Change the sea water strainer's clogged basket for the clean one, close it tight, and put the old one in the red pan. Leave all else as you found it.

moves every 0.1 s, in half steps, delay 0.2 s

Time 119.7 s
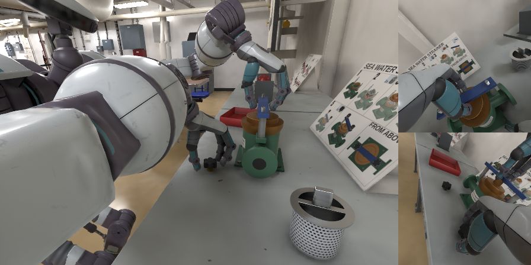C522 R505572376499600500588501548056t522520653i530596654m506596655e461517249 L545535390500600500404500529030t522467653i530416654m505417654e500516506

Lt500497500i500504500m501500500
Li500502499m500502499
Lt501490497i500506498m500504498
Lt501482495i500511497m500507498
Lt501481494i500512496m501508497
Lt501481494i499513496m501508497
Lm500508497
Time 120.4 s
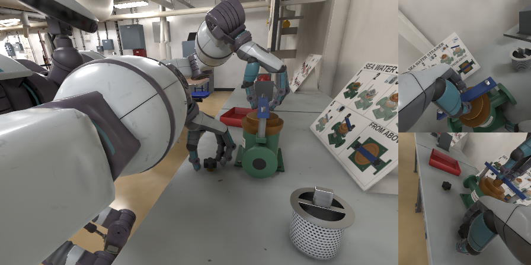C522 R505572376499600500588501548056t522520653i530596654m506596655e461517249 L545535390500600500404500529023t522464653i530421654m506420654e500516506

hold
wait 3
L500496500
L500492500
L500488500
L498482499
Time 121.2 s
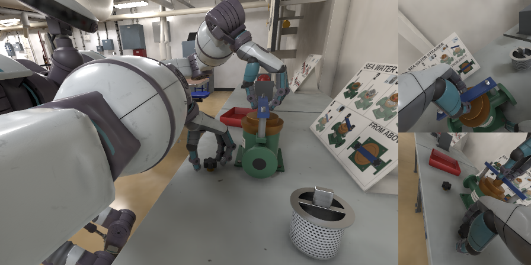C522 R505572376499600500588501548056t522520653i530596654m506596655e461517249 L545535390500600501404500529022t522464653i529421654m505421654e500516506

L497480500
L497480500
L500476500
L500474500
L498474499
